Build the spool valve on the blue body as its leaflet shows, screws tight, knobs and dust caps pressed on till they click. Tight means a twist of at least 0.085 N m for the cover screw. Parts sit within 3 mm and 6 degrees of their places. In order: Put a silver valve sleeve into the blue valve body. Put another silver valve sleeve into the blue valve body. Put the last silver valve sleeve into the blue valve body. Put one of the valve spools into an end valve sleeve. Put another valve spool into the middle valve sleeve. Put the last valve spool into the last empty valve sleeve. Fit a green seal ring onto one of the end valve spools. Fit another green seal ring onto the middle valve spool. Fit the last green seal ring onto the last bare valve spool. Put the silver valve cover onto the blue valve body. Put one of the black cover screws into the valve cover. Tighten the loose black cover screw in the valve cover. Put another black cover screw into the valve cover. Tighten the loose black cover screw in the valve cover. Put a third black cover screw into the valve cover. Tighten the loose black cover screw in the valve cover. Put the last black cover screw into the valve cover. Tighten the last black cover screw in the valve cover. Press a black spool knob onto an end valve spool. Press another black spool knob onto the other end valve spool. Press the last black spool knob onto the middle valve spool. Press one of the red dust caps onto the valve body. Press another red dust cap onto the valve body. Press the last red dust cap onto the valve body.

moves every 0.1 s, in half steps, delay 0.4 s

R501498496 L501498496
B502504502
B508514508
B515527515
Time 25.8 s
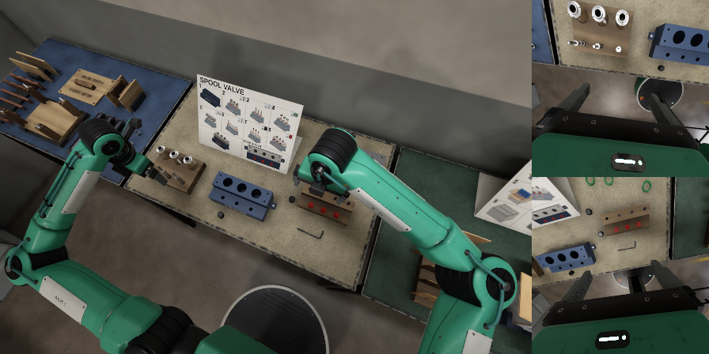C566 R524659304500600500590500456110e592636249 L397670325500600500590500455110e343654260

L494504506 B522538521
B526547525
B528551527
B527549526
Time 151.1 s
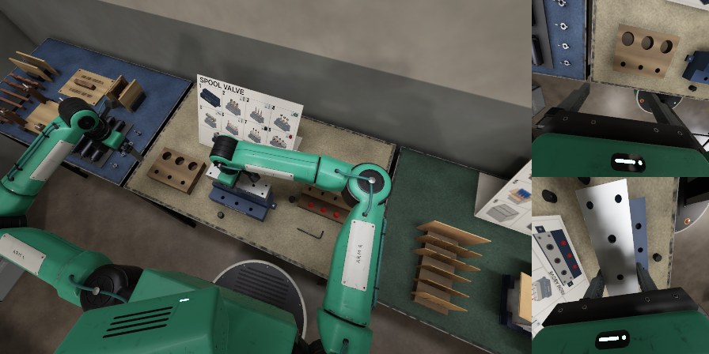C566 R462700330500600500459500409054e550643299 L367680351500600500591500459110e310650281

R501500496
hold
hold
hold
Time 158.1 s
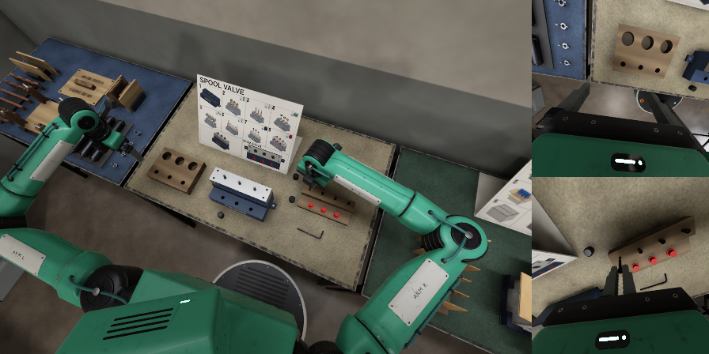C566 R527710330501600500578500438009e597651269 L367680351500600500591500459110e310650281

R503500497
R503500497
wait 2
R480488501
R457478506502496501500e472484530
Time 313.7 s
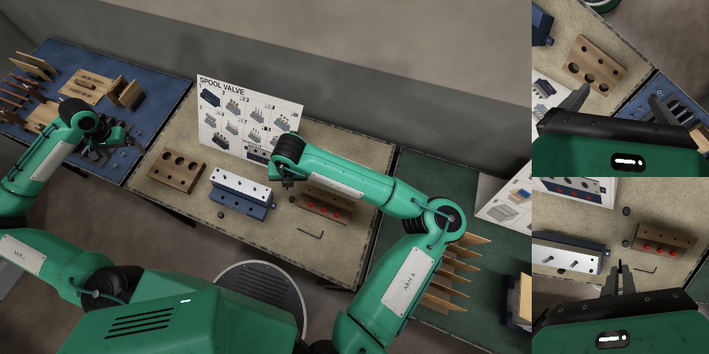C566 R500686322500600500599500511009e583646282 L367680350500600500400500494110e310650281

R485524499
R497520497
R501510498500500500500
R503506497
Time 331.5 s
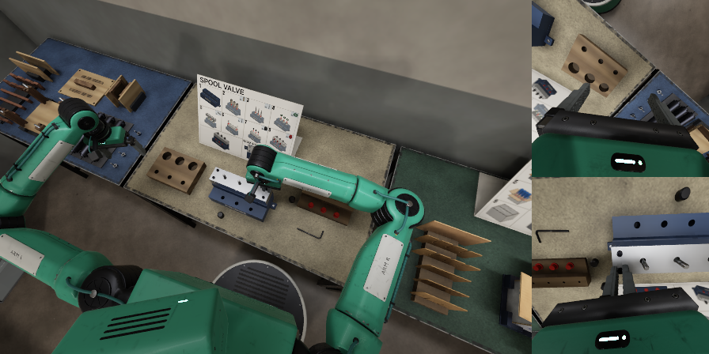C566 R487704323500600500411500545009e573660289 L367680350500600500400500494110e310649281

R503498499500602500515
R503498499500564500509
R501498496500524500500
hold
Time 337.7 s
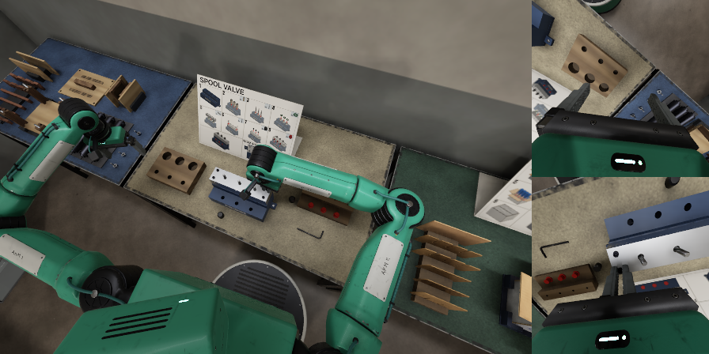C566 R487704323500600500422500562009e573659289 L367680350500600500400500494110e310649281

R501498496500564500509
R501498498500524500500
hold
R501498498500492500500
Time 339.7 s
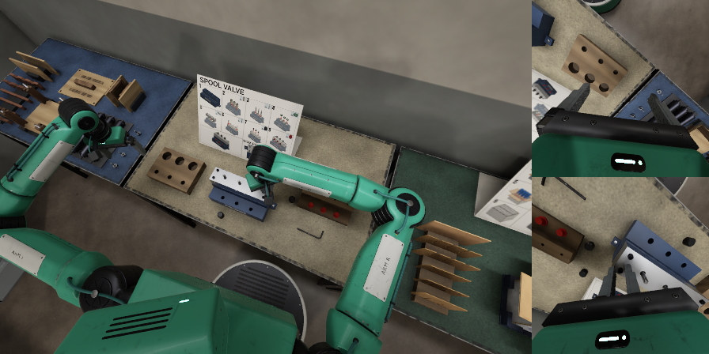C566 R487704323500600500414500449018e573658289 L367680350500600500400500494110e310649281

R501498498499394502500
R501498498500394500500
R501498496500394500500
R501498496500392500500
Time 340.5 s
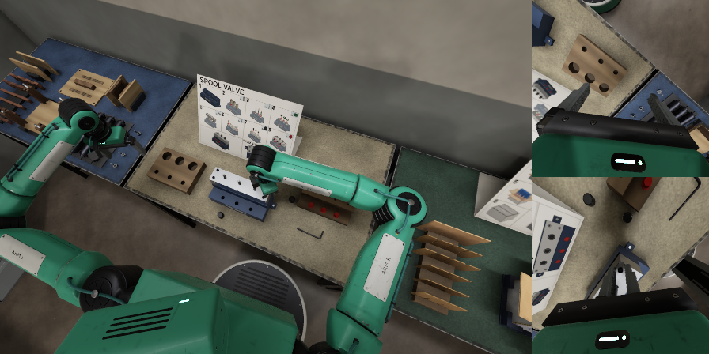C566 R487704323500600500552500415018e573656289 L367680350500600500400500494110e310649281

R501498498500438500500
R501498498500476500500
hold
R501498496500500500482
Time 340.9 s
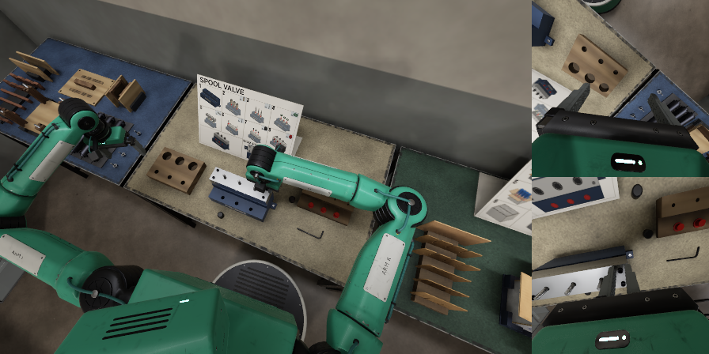C566 R487704323500600500597500477018e573656289 L367680350500600500400500494110e310649281

hold
hold
hold
hold
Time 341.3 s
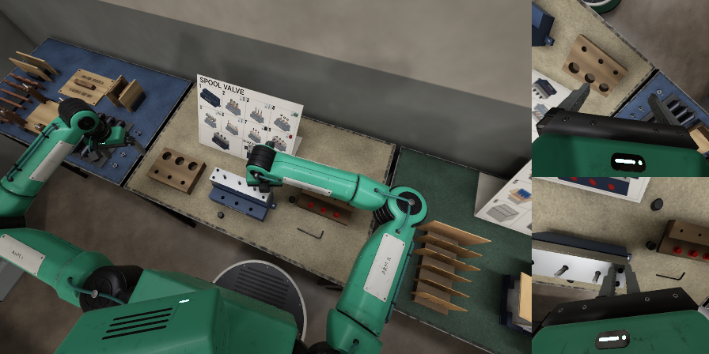C566 R487704323500600500600500496018e573656289 L367680350500600500400500494110e310649281

hold
R501498498500544500500
R501500496502588501500
R501500496502606501500
R501500496500606500500
R501500496499606502500
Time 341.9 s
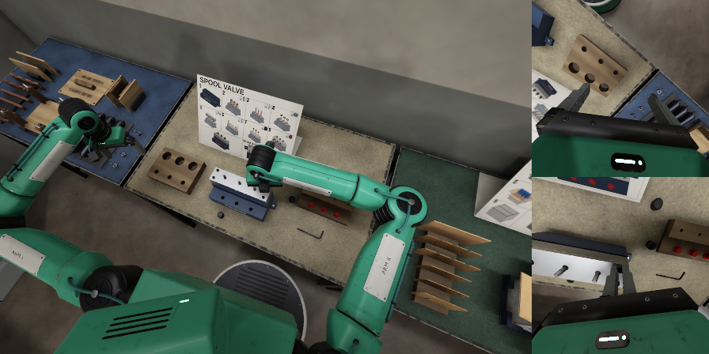C566 R487704323500600500600500492009e573656289 L367680350500600500400500494110e310649281

R501500496500608500500
R501500496500608500500e497500501
R501500496500606500500
R501500496500606500500
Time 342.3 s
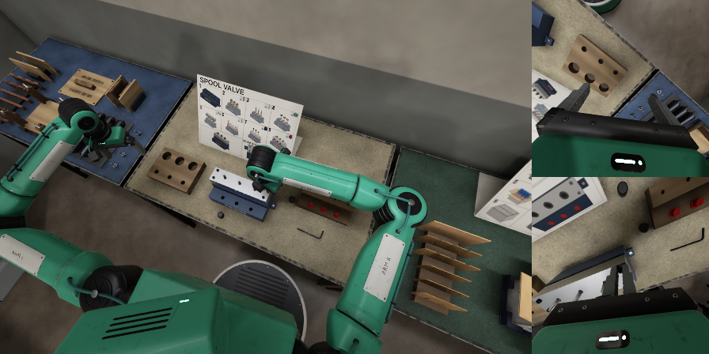C566 R487704323500600500566500425009e573657289 L367680350500600500400500494110e310649281

R501500496500606500500
R501500496500608500500
R501500496500608500500
R501498496500606500500
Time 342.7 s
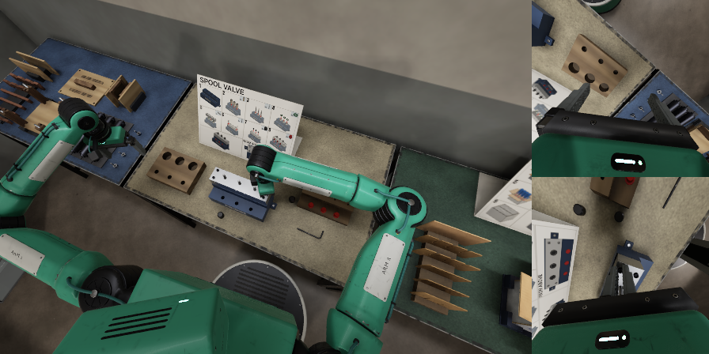C566 R487704323500600500493500400009e573657289 L367680350500600500400500494110e310649281

R501498496500606500500
R501500496500606500500
R501500496500608500500
R501500496500608500500
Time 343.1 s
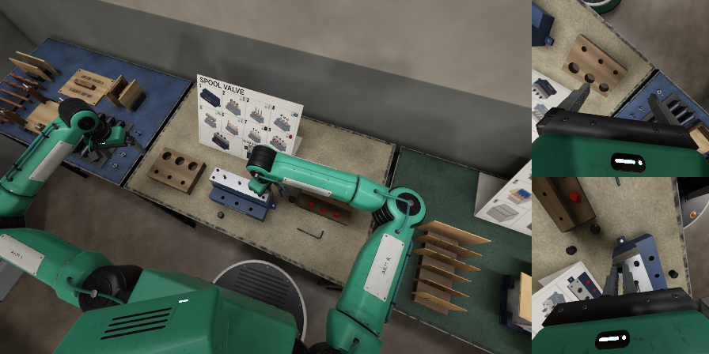C566 R487704323500600500424500435009e573658289 L367680350500600500400500494110e310649281

R501498496500606500500e497502501
R501498498500606500500
R501498498500606500500
R501498498500608500500
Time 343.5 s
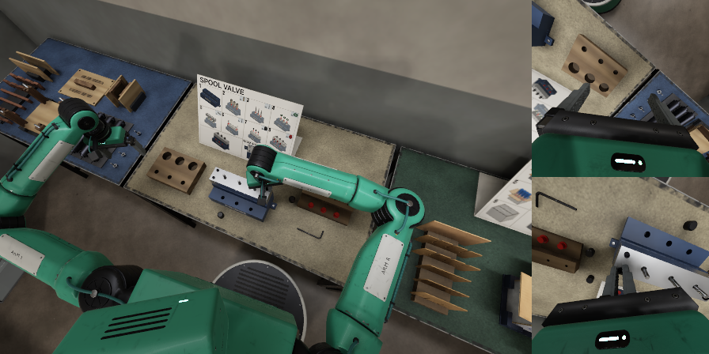C566 R487704323500600500400500508009e573659289 L367680350500600500400500494110e310649281

R501498496500608500500
R501498496500608500500
R501498496500600500515
R501498496500562500509
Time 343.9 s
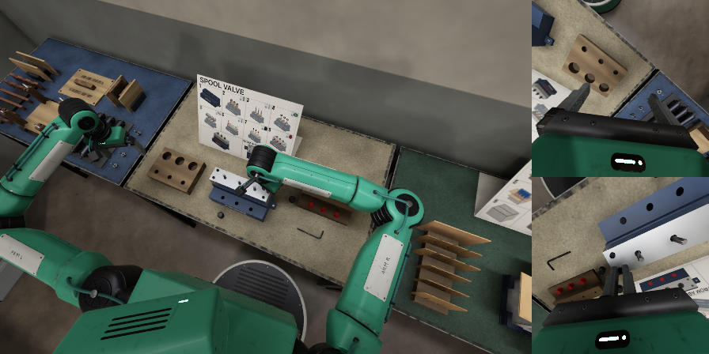C566 R487704323500600500435500576009e573660289 L367680350500600500400500494110e310649281

R503498499500522500500
R503500499500504500500
R501500498500494500500
R501498498500456500500
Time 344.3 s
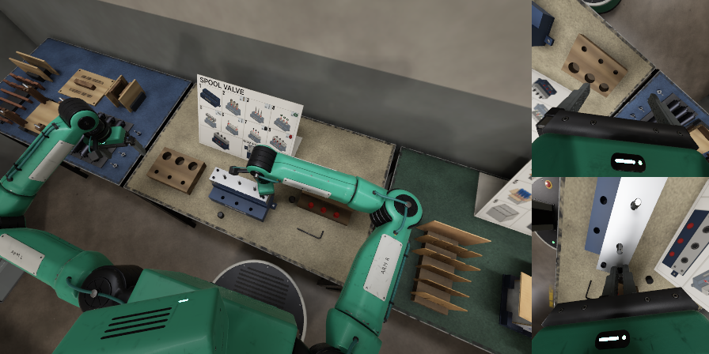C566 R487704323500600500504500600024e573661289 L367680350500600500400500494110e310649281

R501496498500418500500
R501498496500398500500
R501498496500396500500
R501498498500396500500
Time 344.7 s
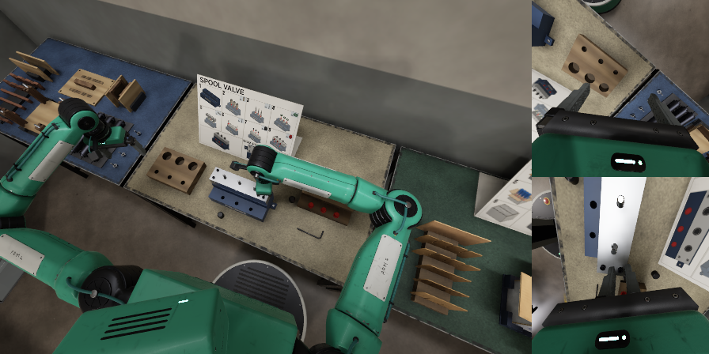C566 R487704323500600500503500600018e573661289 L367680350500600500400500494110e310649281

R501498498500394500500
R501498498500394500500
R503498497500396500500
R503498497499396502500
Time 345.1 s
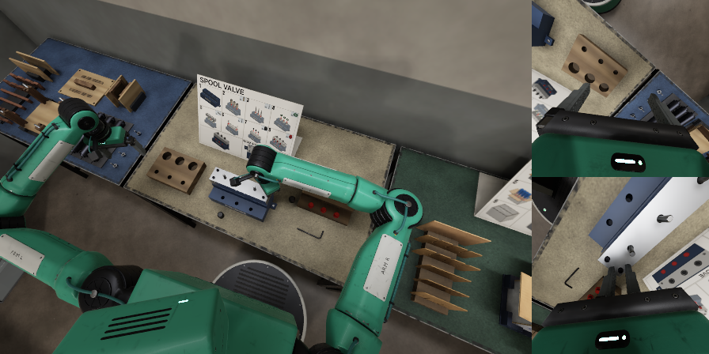C566 R487704323500600500435500576018e573660289 L367680350500600500400500494110e310649281

R501498496499396502500
R501498498502396501500
R501498498502394501500
R501498498500394500500
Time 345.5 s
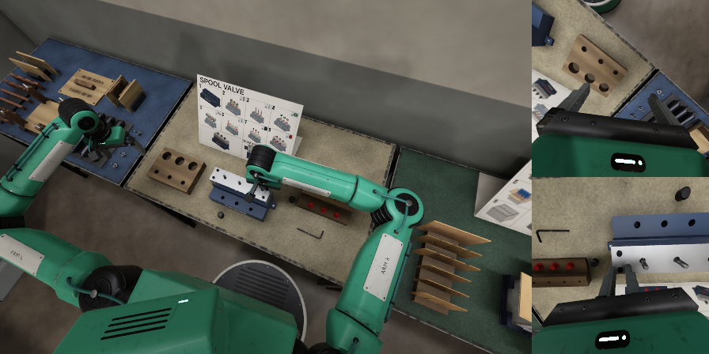C566 R487704323501600500400501508018e573658289 L367680350500600500400500494110e310649281

R501498498500396500500
R501498498500396500500
R501498496500396500500
R501498496500396500500
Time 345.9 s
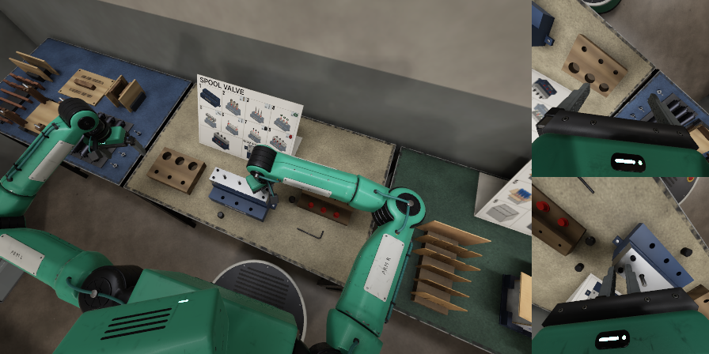C566 R487704323500600500423500436018e573657289 L367680350500600500400500494110e310649281

R501498496500396500500
R501498498500394500500
R501500498500394500500
R501500498500396500500
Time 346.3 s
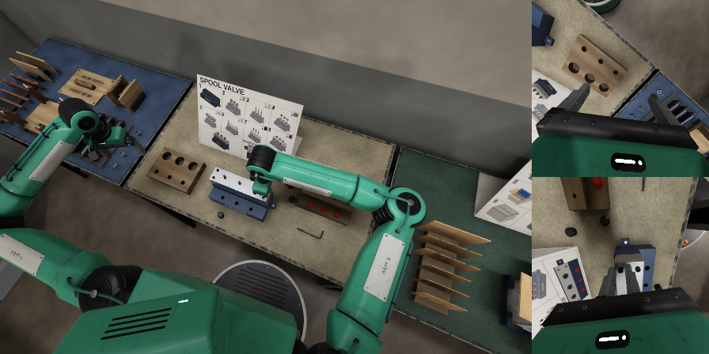C566 R487704323501600500489500401018e573656289 L367680350500600500400500494110e310649281

R501498498500396500500
R501498496500396500500
R501498496500402500500
R501498498500438500500
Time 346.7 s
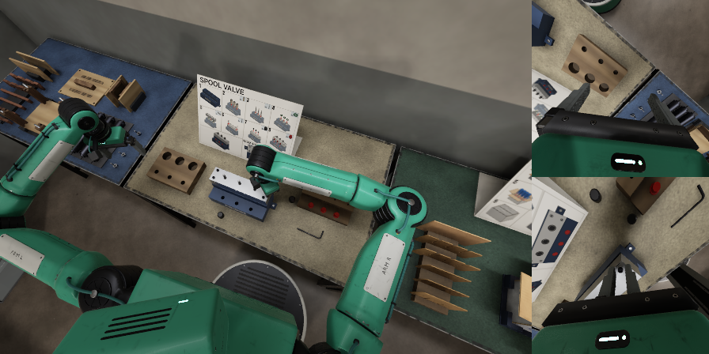C566 R487704323501600500562500422018e573656289 L367680350500600500400500494110e310649281

R501498498
R501498498500496500500
R501498496500500500482
hold
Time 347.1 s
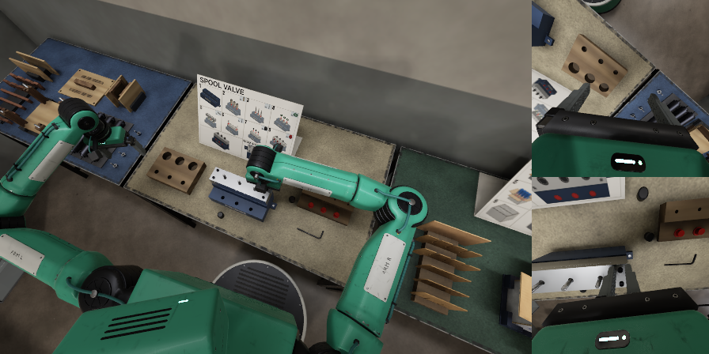C566 R487704323500600501598500482018e573655289 L367680350500600500400500494110e310649281

hold
hold
hold
hold
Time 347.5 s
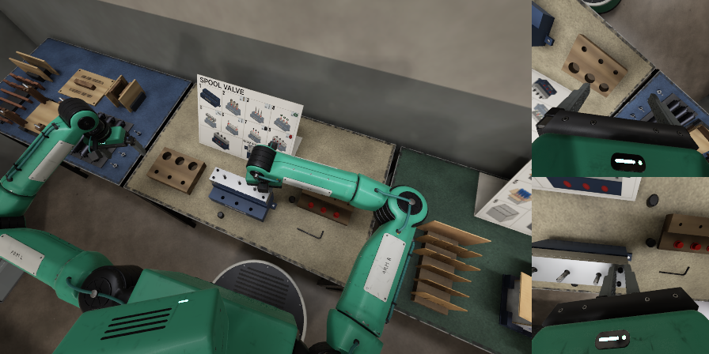C566 R487704323500600500599500486009e573655289 L367680350500600500400500494110e310649281

R501500498500544500500
R501500498499588502500
R501502498499606502500
R501502498500608500500
R501502496500608500500
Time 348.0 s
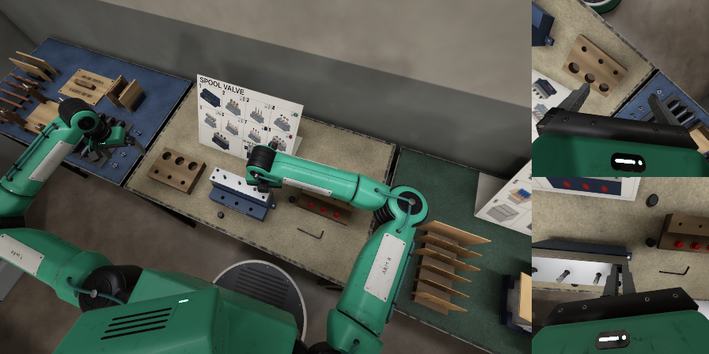C566 R487704323500600501598500482008e573655289 L367680350500600500400500494110e310649281

R501504496500608500500
R501504496500608500500
R501504496500608500500
R501506496500608500500
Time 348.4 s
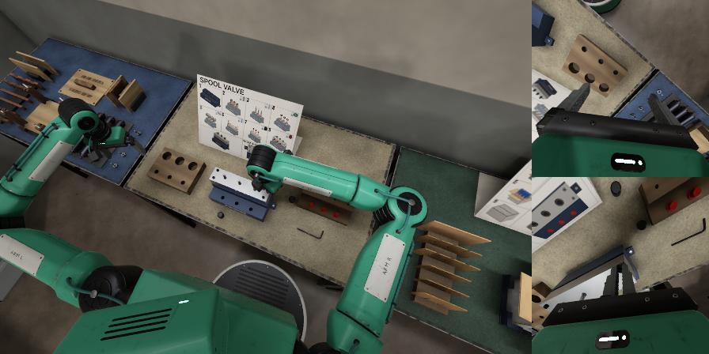C566 R487704323500600500558500418008e573656289 L367680350500600500400500494110e310649281

R501506496500608500500
R501506496500610500500
R501508496500610500500e497506501
R501508496500610500500e497506501
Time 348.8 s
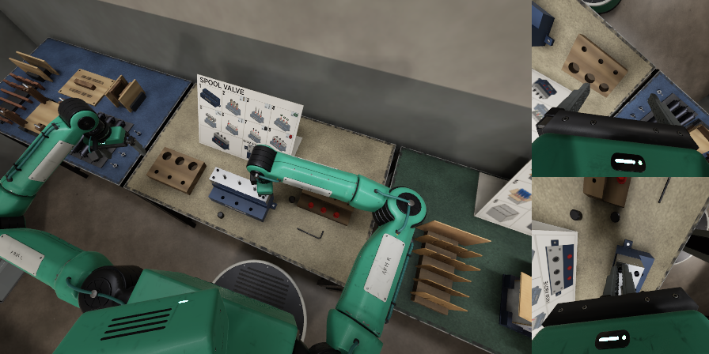C566 R487704323500600500482500402008e573657289 L367680350500600500400500494110e310649281

R501508496500608500500e497506501
R501508498500608500500
R501508498500604500500
R501510498500576500500
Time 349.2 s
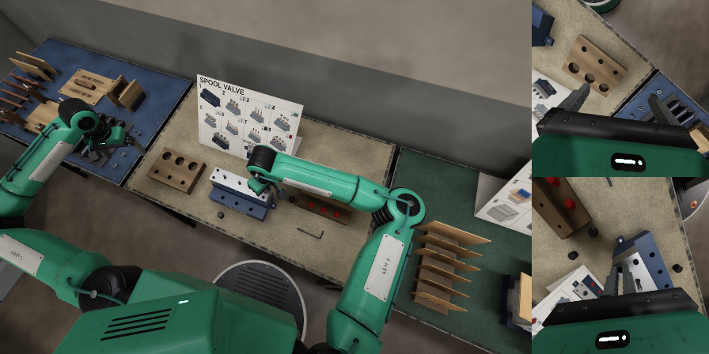C566 R487704323500600500417500445009e573658289 L367680350500600500400500494110e310649281

R501510498500548500500
R501512496500532500500
R501514496500530500500
R501514496498530499500
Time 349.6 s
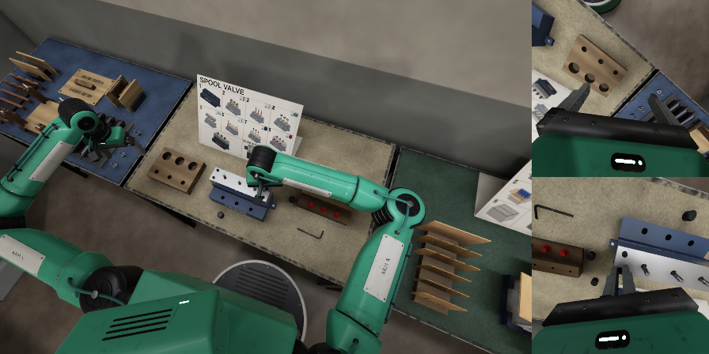C566 R487704323500600500401500517009e573659289 L367680350500600500400500494110e310650281

R501514496497528501500
R501514498499528502500
R501514498500530500500
R501514498498530499500
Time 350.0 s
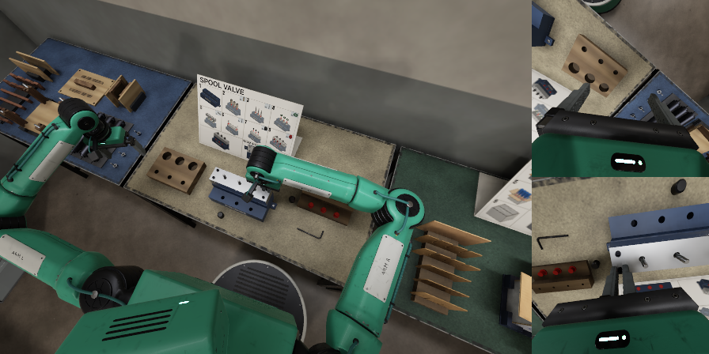C566 R487704323500600501409500541009e573659289 L367680350500600500400500494110e310650281

R501514498498528499500
R501514496500528500500
R501514496500528500500
R501514496500528500500
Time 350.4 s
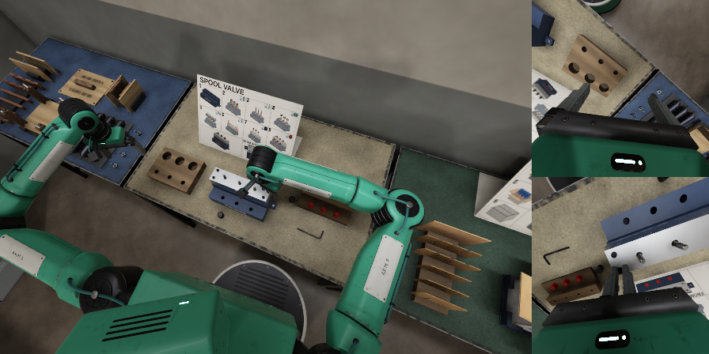C566 R487704323500600500420500560009e573659289 L367680350500600500400500494110e310650281

R501514498500530500500
R503514499499530502500
R503514499497528501500
R503514499498528499500
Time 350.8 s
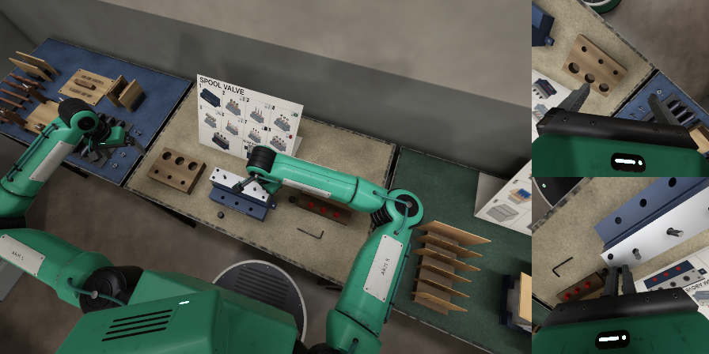C566 R487704323500600500434500575008e573660289 L367680350500600500400500494110e310650281

R503514497500530500500
R503514497500530500500
R503514497500530500500
R501514496500530500500
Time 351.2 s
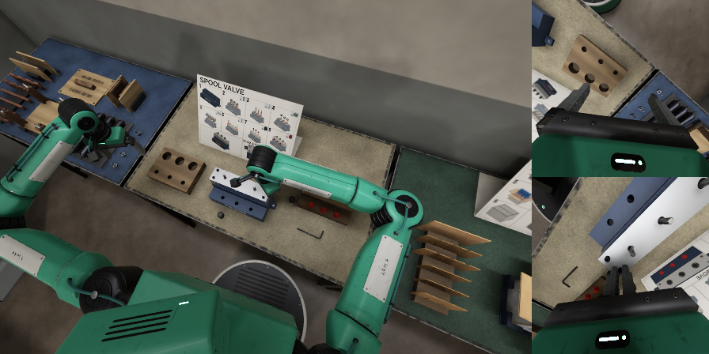C566 R487704323500600500451500587008e573660289 L367680350500600500400500494110e310650281

R501514496500530500500
R503514497498530499500
R503514497498528499514
R503508497498516499509
